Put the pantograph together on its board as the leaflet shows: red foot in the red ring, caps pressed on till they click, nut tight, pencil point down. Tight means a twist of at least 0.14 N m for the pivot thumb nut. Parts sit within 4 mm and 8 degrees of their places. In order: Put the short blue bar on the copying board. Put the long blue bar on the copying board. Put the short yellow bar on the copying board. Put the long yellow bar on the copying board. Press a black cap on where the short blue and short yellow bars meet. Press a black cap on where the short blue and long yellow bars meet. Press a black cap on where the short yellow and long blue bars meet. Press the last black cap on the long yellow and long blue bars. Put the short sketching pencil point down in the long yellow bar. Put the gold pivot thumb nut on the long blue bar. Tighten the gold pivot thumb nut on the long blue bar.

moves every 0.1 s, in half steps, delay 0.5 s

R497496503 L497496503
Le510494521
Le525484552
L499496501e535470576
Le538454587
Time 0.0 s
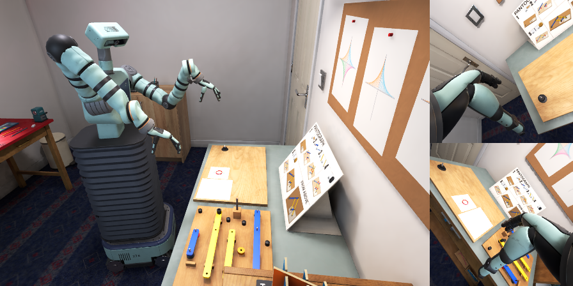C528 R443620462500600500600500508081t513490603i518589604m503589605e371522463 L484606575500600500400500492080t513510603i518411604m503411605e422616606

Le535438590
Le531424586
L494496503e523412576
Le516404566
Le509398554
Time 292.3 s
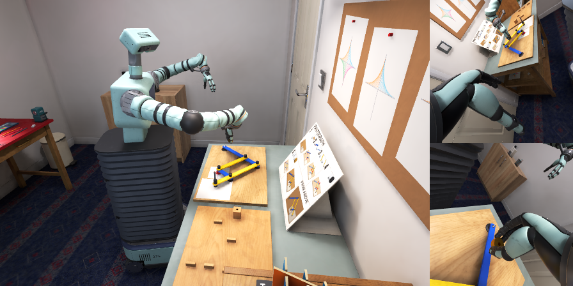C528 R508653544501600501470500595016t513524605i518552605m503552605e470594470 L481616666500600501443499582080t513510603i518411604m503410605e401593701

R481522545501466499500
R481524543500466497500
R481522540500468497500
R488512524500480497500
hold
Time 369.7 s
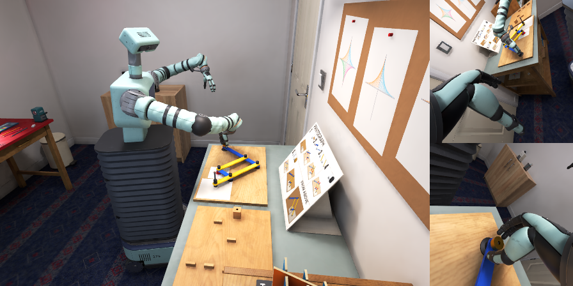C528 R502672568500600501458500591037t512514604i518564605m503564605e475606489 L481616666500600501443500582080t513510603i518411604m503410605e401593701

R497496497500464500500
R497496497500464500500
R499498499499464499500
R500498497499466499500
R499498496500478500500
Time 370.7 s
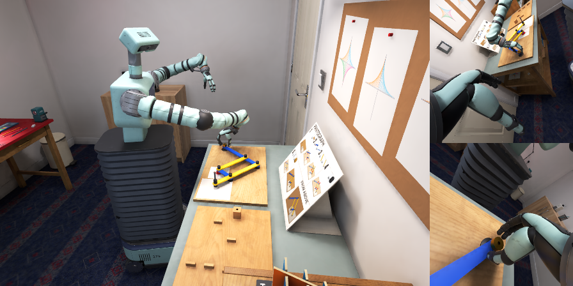C528 R502672567500600501410500544037t512514604i518564605m503564605e477608508 L481616666500600501443500582080t513510603i518411604m503410605e401593701

hold
Rt500505500i500495500m500496500
Rt500504500i500495500m500496500
Rt500504500i500495500m500496500
Ri500495500m500496500
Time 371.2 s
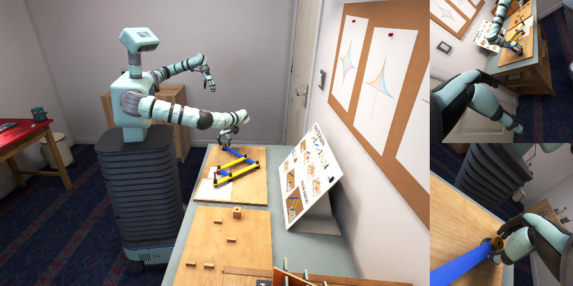C528 R502672567500600501410499543037t512514604i518564605m503564605e477608509 L481616666500600501443500582080t513510603i518411604m503410605e401593701

Rt500504500i500495500m500496500
Rt500504500i500499500m500496500
Rt500499500m500498500
Rt500505498i500494498
Rt501511497i500490497m500497499
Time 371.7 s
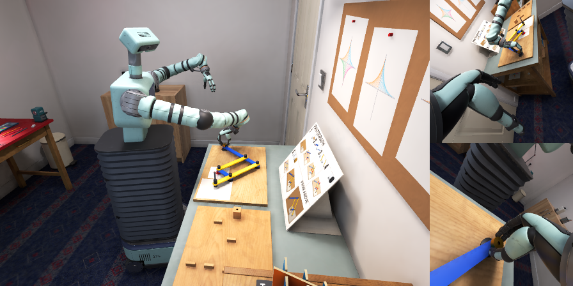C528 R502672567500600501410499543022t513521604i518555605m503557605e477608509 L481616666500600501443500582080t513510603i518411604m503410605e401593701

hold
Rt501511498
R497498497499508499500t501511497m500496498
R497498497499524499500
R497498497500534500500t501512497i499491498
R497498497501536501500i499491497
R496498499501538501500t502514496i499490497m501495499
R497498500500538500500t502515495m501494498
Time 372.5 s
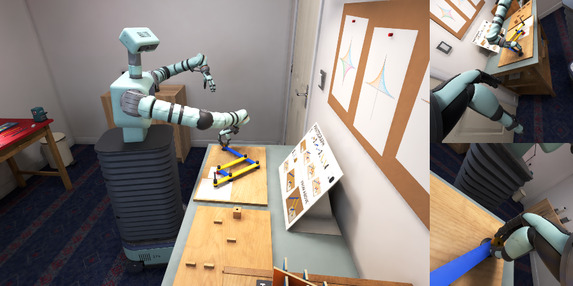C528 R502672567500600500411500545017t513524604i519552605m503554605e477608508 L481616666500600501443500582080t513510603i518411604m503410605e401593701

R497498500501536499500
R497498497501536499500m500495498
R497498497500538500500t503516495
R499498499500538500500
R499498499501536501500
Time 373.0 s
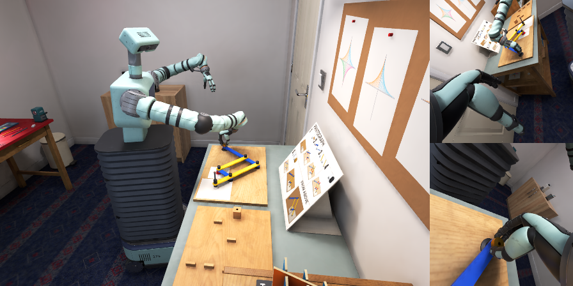C528 R502672568500600500429500571016t512524604i518551605m503554605e477609500 L481616666500600501443500582080t513510603i518411604m503410605e401593701

R497498497501536501500
R499498496501536499500
R500498497501536499500
R499498499500538500500
R499498499500538500500
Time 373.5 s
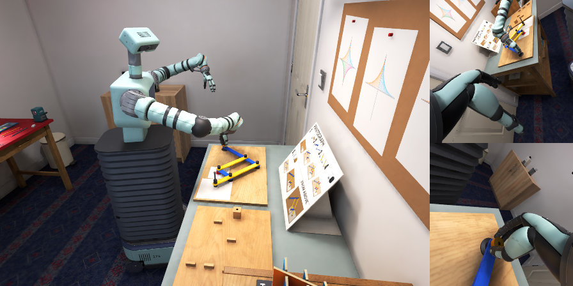C528 R502672568500600500458500591016t513524604i519552605m503554605e475608491 L481616666500600500443500582080t513510603i518411604m503410605e401593701

R499498499500536500500
R500498497500536500500
R500498497500536500500
R500498497500536500500t502514496i498489496
R500498497500538500500
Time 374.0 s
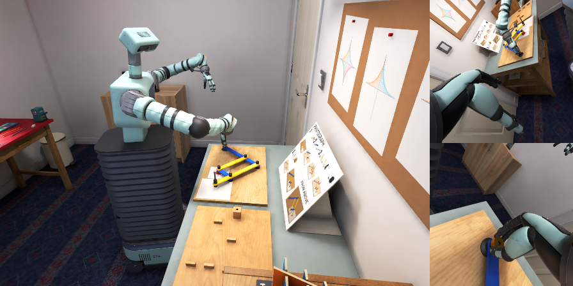C528 R502672568500600500493500600016t513524604i519552606m503554605e474606484 L481616666500600501443500582080t513510603i518411604m503410605e401593701

R500498497500538500500
R500498497499538499500
R500498497499538499500
R501498499500536500500
R501498499500536500500t499514496
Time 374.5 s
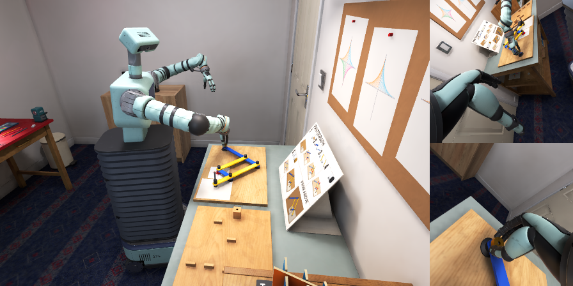C528 R502672569500600500531500595016t514524604i518552606m503554605e474601481 L481616666500600501443500582080t513510603i518411604m503410605e402593701

R500498497500538500500
R500498497499538499500
R500498497499538499500
R500496497501538499500
R500496497501536499500
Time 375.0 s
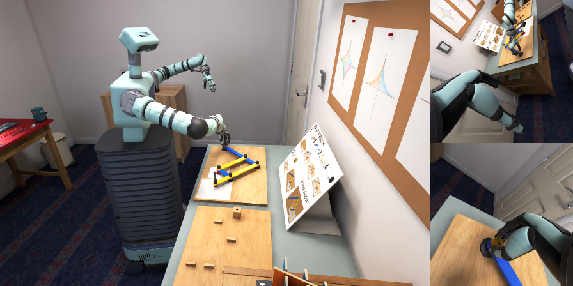C528 R502672569500600500559500581016t515524604i517552606m503554605e473605480 L481616666500600501443500582080t513510603i518411604m503410605e402593701

R500496497500536500500
R500498497500538500500
R500498497500538500500
R500498497499536499500e505510527
R500498497499536499500
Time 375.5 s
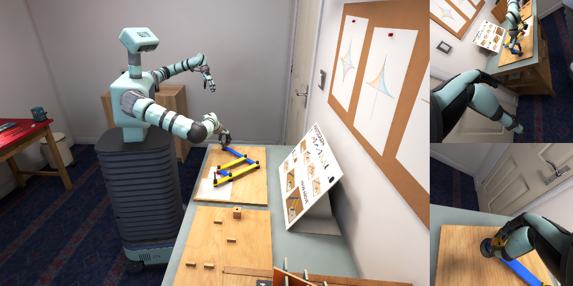C528 R503672569500600500586500552016t514524604i517552605m503554605e471613484 L481616666500600501443500582080t513510603i518411604m503410605e402593701

R499498496500536500500
R499498496500536500500
R500498497500538500500t499515495i500490496
R500498497500538500500
R499498496499536499500
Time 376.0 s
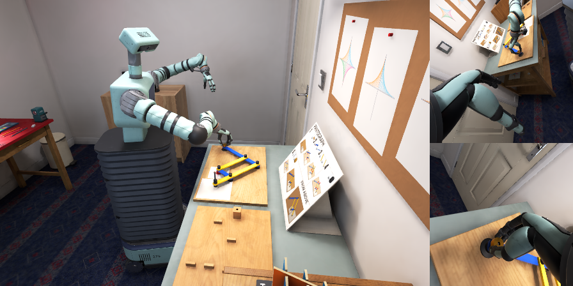C528 R503672569500600500598500522016t514524604i517552605m503554605e471616489 L481616666500600501443500582080t513510603i518411604m503410605e402593701

R499498496499536499500e500508534
R501498496500536500500
R500498494500536500500
R499496496500528500500
R499496496500514500500
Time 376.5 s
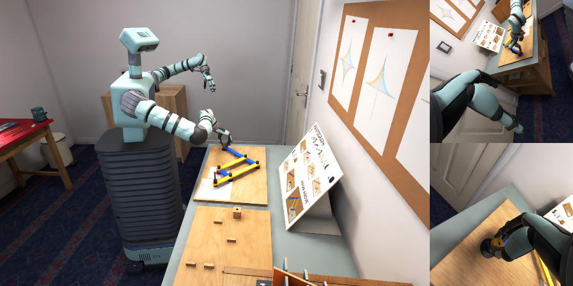C528 R503672569500600500599500486016t513524604i518551605m503554605e471621496 L481616666500600501443500582080t513510603i518411604m503410605e402593701

hold
hold
Rt500512497i499494498m500497499
Rt500504499i500498499m500499499
Rt500499500i500501500m500501500
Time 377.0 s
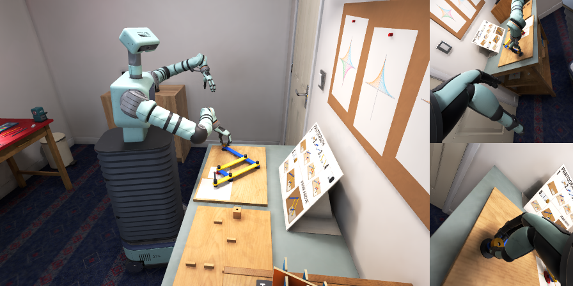C528 R504672569500600500590500457016t512523604i518551605m503553605e470624504 L481616666500600501443500582080t513510603i518411604m503410605e402593701

Rt500499500i500501500m500501500
Rt500499500i500502500m500502500
Rt499498500i500502500m500503500
Rt499495500i500508500m500506500
Rt499492500i500510501m500508501
Rt500495500
Rt500498500
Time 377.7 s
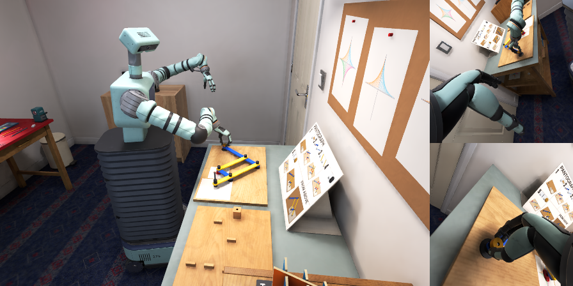C528 R504672568500600500590500457021t513520605i518553605m503555605e470624504 L481616666500600501443500582080t513510603i518411604m503410605e402593701

hold
Rm500501500
hold
hold
Ri499501500
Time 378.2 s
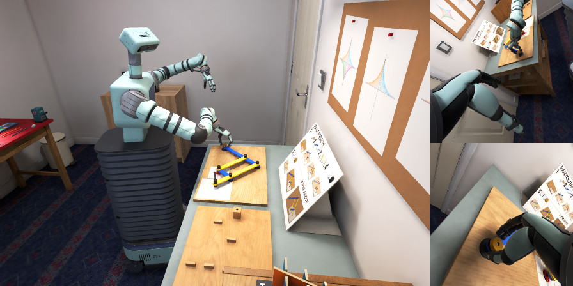C528 R504672568500600500590500457037t512514605i518563606m503563605e470624504 L481616666500600501443500582080t513510603i518411604m503410605e402593701

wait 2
R499498499500484500500
R499498499500468500500
R497496497500464500500
R497496497500464500500
R497496500500462500500
R497496500501462501500
R499498499501464501500
R497498497500464500500e504480473
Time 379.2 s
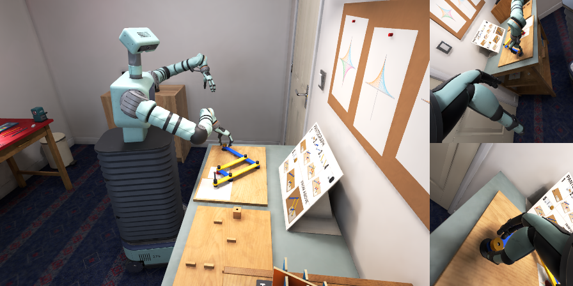C528 R504672569500600500596500471037t512514605i517564606m503564605e471623502 L481616666500600501443500582080t513510603i518411604m503410605e402593701

R497498497500464500500
R496496499503464500500
R496496499503462500500
R497496497500462500500
R497496497500464500500
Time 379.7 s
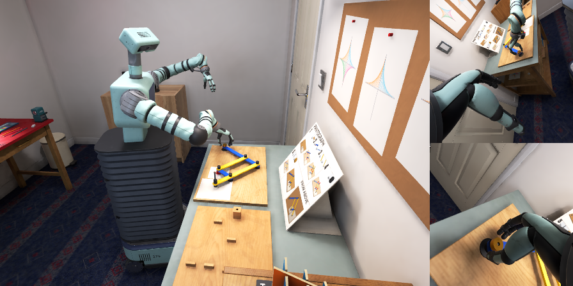C528 R503672569500600499600500507037t512514605i517564606m503564605e471620494 L481616666500600501443500582080t513510603i518411604m503410605e401593701

R497496497501464501500
R497496497501464501500
R500498497500464500500
R500498497500464500500
R497496497501462501500e506472491
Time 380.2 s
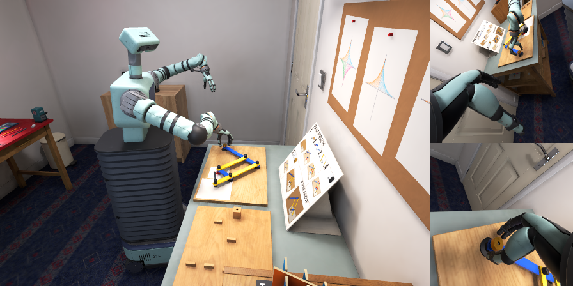C528 R503672569501600499591500541037t512514605i517564606m503564605e471615486 L481616666500600501443500582080t513510603i518411604m503410605e401593701

R497496497501462501500
R496496499500464500500
R497498497500464500500
R500496497500464500500
R497496497500464500500
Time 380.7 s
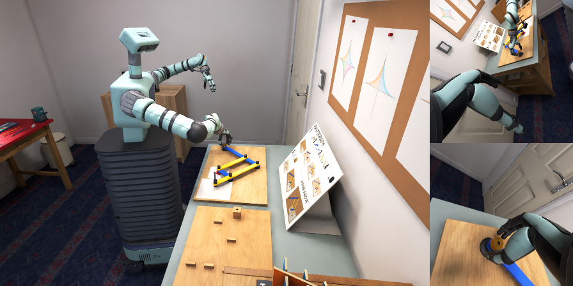C528 R503672569500600499571500570037t512514605i517564606m503564605e471610481 L481616666500600501443500582080t513510603i518411604m503410605e401593701

R497496497501462501500
R500496497500462500500
R499496499500462500500
R496498499500462500500
R496498496500464500500
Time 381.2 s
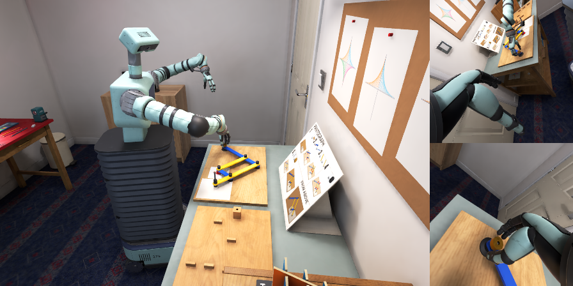C528 R502672569501600499542500591037t512514605i517564606m503564605e473603481 L481616666500600501443500582080t513510603i518411604m503410605e401593701

R497498497500464500500
R497498497500462500500
R497498497500462500500
R497498497500462500500
R497500497500464500500
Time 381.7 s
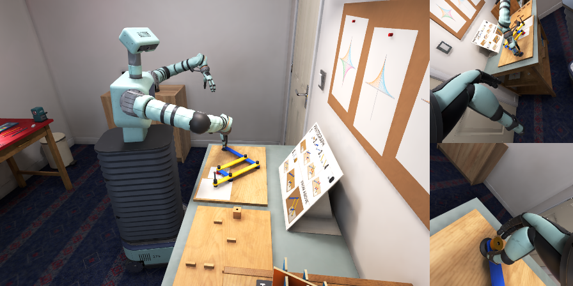C528 R502672569500600500508500600037t512514605i517564606m503564605e475600483 L481616666500600501443500582080t513510603i518411604m503410605e401593701

R500498497500464500500
R500496497500464500500
R497498497500464500500
R497498497500464500500
R499496496500462500500
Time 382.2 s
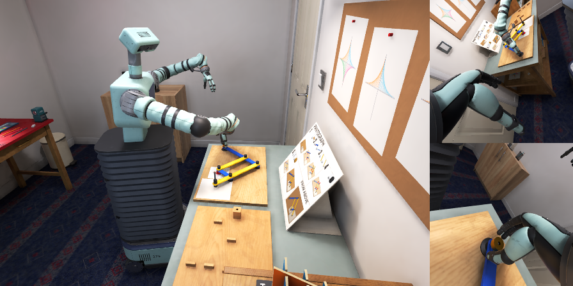C528 R502672568500600500472500596037t512514605i517564606m503564605e475606486 L481616666500600501443500582080t513510603i518411604m503410605e401593701

R499496499499462499500
R499498499499464499500
R500498497500464500500
R500496497500464500500
R497496497499464499500e506492542
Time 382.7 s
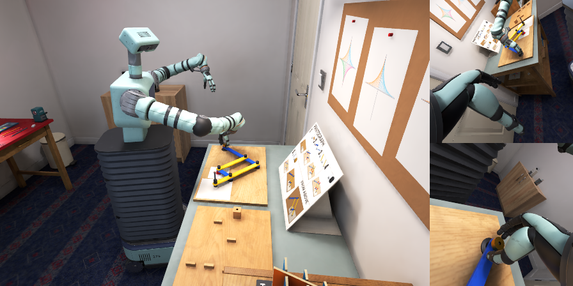C528 R502672568500600501440499580037t512514605i517564606m503564605e476609494 L481616666500600501443500582080t513510603i518411604m503410605e401593701

R497496497499466499500
R499496499500480500500
R499496499500494500500
R497498497
hold
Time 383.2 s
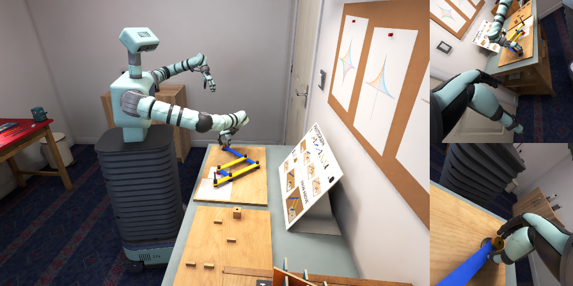C528 R502672567500600501416499554037t512514605i517564606m503564605e477609504 L481616666500600501443500582080t513510603i518411604m503410605e401593701

hold
hold
Rt500505500i500493500m500495500
hold
Rt500505500i500493500m500495500
Rt500505500i500493500m500495500
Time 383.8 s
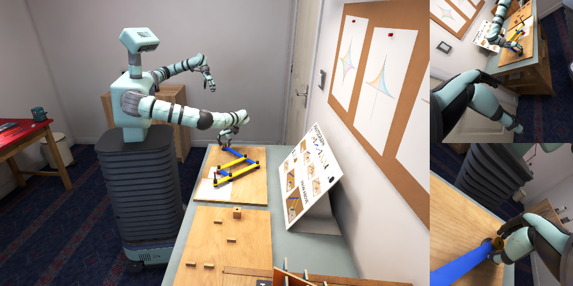C528 R502672567500600500410500543037t512514605i517564606m503564605e477608509 L481616666500600501443500582080t513510603i518411604m503410605e401593701

Rt500505500i500493500m500495500
Rt500505500i500493500m500494500
Rt500505500i500498499m500494500
Rt500502499i500494498m500499499
Rt501509497i500491497m500498498
Rt501514496i500487496m501496498
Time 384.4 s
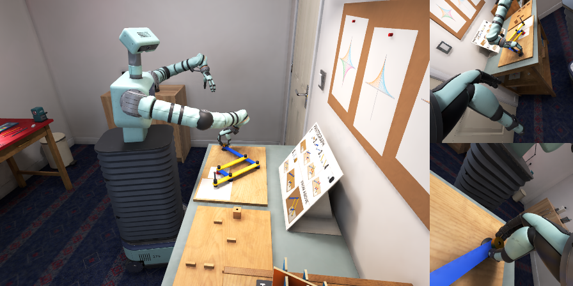C528 R502672567500600500410500543025t512520605i517556606m503558605e477608509 L481616666500600501443500582080t513510603i518411604m503410605e401593701

Rt501516495i499486495m501494497
Rm500494498
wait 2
R499496499500514500500
R499496499500528500500
R499496499501534499500
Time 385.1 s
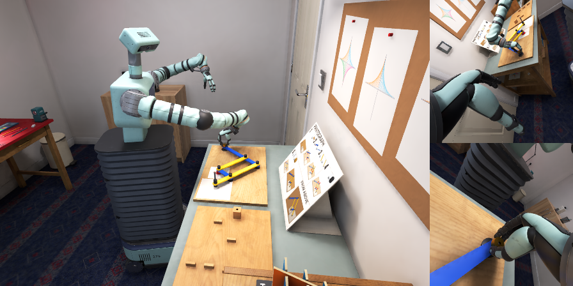C528 R502672567500600500410500543016t513524604i518551606m503554605e477608509 L481616666500600501443500582080t513510603i518411604m503410605e401593701

R499496499501534499500
R499496499500534500500
R500496500500536500500
R500496500500536500500e498494470
R500496500501534499500
R500496500503534500500
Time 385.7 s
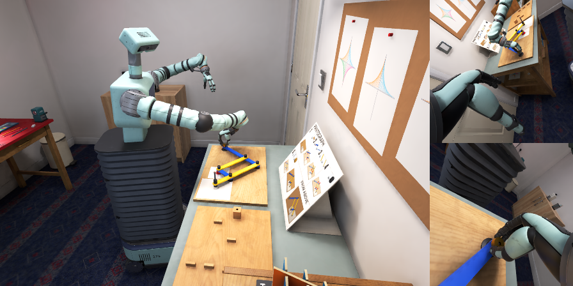C528 R502672567500600500420500561016t512524604i518551606m503554605e477609504 L481616666500600501443500582080t513510603i518411604m503410605e401593701

R500496500501534501500
R501496499500534500500
R501496499500532500500
R501496499501520499500
R501496499501508499500
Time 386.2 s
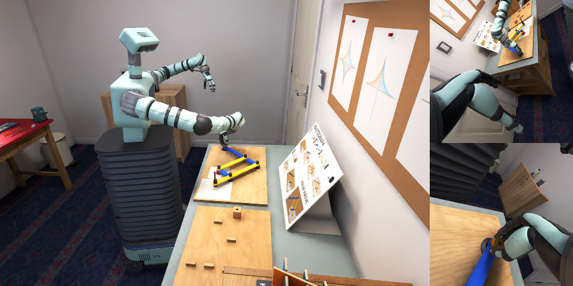C528 R502672568500600500447500585016t513524604i518551606m503554605e476608493 L481616666500600501443500582080t513510603i518411604m503410605e402593701

hold
hold
R501496499500514500500
R501496499500528500500
R501496499500534500500
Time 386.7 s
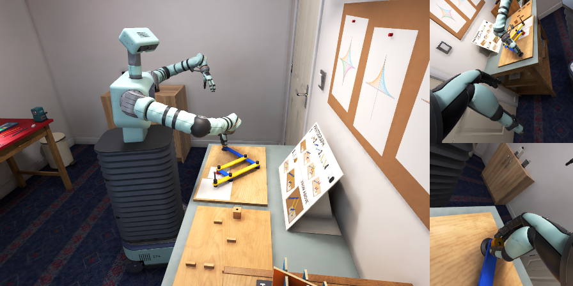C528 R502672568500600500467500594016t513524604i518551606m503554605e475607488 L480616666500600501443500582080t513510603i518411604m503410605e402593701

R501498499499536499500e501478487
R501498499499536499500
R501498499501534499500
R503498497501534499500
R503496497500534500500
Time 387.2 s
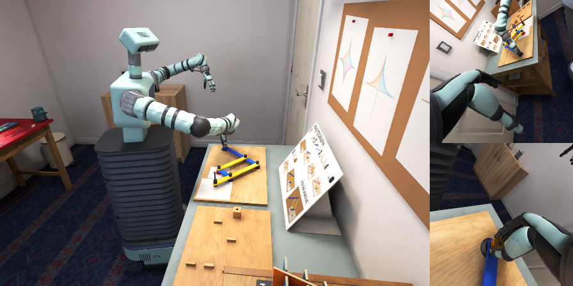C528 R502672568500600500480500598016t513524604i518551606m503554605e474606486 L481616666500600501443500582080t513510603i518411604m503410605e402593701

R503496497500534500500
R500498497500534500500
R500496497500534500500e501492499
R500496497500532500500
R500496497501520499500
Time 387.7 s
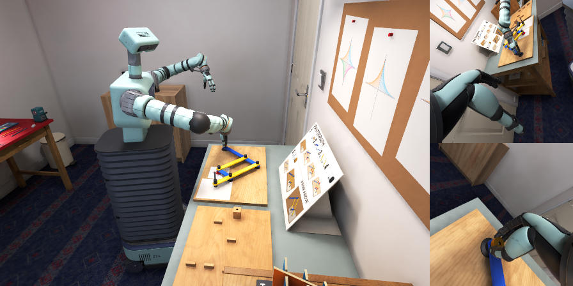C528 R502672569500600500513500599016t513524604i518551606m503554605e475600483 L480616666500600501443500582080t513510603i518411604m503410605e402593701

R500496497500508497500
hold
hold
R500496497500514500500
R500496497500528500500
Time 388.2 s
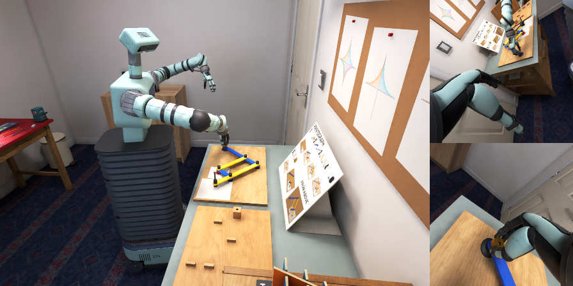C528 R502672569500600500542500591016t513524604i518551606m503554605e475598482 L481616666500600501443500582080t513510603i518411604m503410605e402593701

R500496497500534500500
R501496496500534500500
R501496496500534500500
R501498496499536499500
R500496497500536497500
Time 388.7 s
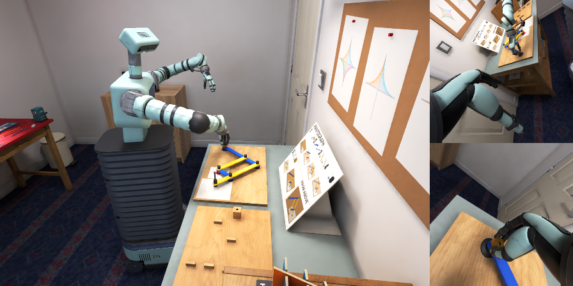C528 R502672569500600500550500587016t513524604i518551606m503554605e475600482 L481616666500600501443500582080t513510603i518411604m503410605e402593701

R500496497500534497500
R500496494500534500500
R499494496500534500500e502508518
R501496496499534499500
R501496496499532499500
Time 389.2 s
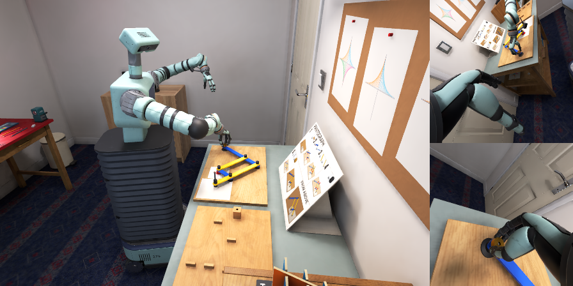C528 R502672569500600500575500566016t513524604i518551606m503554605e473606482 L481616666500600501443500582080t513510603i518411604m503410605e401593701

R500496494500520500500t499516495i499488496m501495498
hold
hold
R500496497499514499500
R500496497499528499500
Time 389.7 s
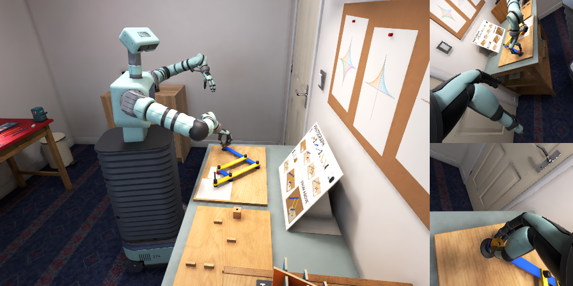C528 R503672569500600500592500538016t513524604i518551606m503553605e473610486 L481616666500600501443500582080t513510603i518411604m503410605e401593701

R500496494500532500500
R500496494500534500500
R500496494500534500500
R500496494499534499500e505506530
R500496494497534500500
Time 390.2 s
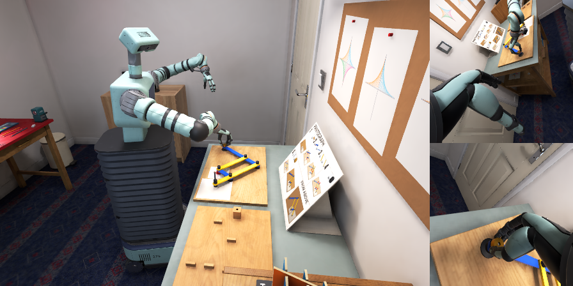C528 R503672569500600500597500526016t513523604i518551606m504554605e473612489 L481616666500600501443500582080t513510603i518411604m503410605e402593701

R500496494499534501500
R500496494500534500500
R499496493499534499500
R499496493499534499500
R500496494500532500500
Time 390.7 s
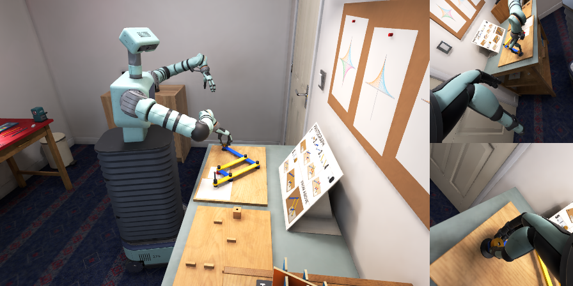C528 R503672569500600500600500494016t513523604i518551606m504553605e473616495 L481616666500600501443500582080t513510603i518411604m503410605e402593701

R499496496499520501500
R497496494
hold
R497496494500500500500
Rt502513497i499493498m500496499
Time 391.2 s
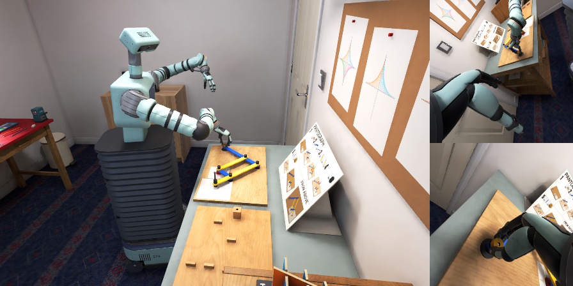C528 R504672569500600500593500462016t512523604i518550606m504553605e473618502 L481616666500600501443500582080t513510603i518411604m503410605e402593701

Rt501504499i500498499m500499499
Rt500499500i500501500m500501500
Rt500499500i500501500m500501500
Rt500499500i500502500m500502500
Rt499499500i500502500m500503500
Rt500496499i500507499m500506500
Rt500491499i499514499m500508500
Rt501494500i499511500
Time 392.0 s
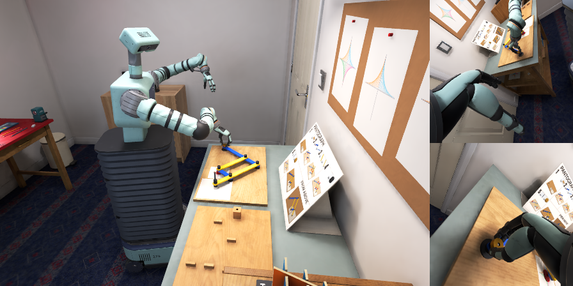C528 R504672569500600500590500457019t512521605i518551606m504554605e473619505 L481616666500600501443500582080t513510603i518411604m503410605e401593701

Rt501498500i500506500
Ri500501500
Ri500499500
Rt500501500
hold
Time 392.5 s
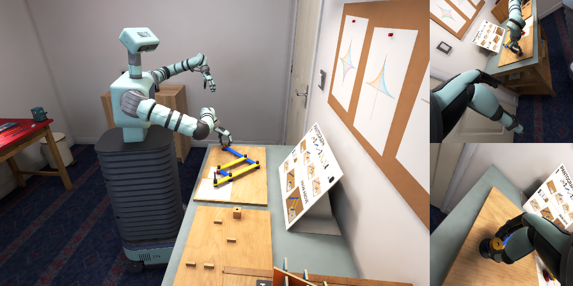C528 R504672568500600500590500457031t512516604i518559605m504560605e473619505 L481616666500600501443500582080t513510603i518411604m503410605e402593701

hold
R497496497500484500500
R496496499500468500500
R497498497500464500500
R499498499500462500500
R499496499501462499500e503484472
R499496499503464500500
R499498499501464501500
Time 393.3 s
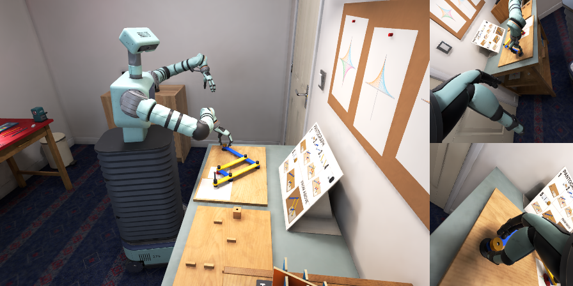C528 R504672569500600499594500465037t512514604i518564605m504564605e473618503 L481616666500600501443500582080t513510603i518411604m503410605e402593701

R496498499500464500500
R497496497500464500500
R497496497501462501500
R499498499501462501500
R497498497500464500500
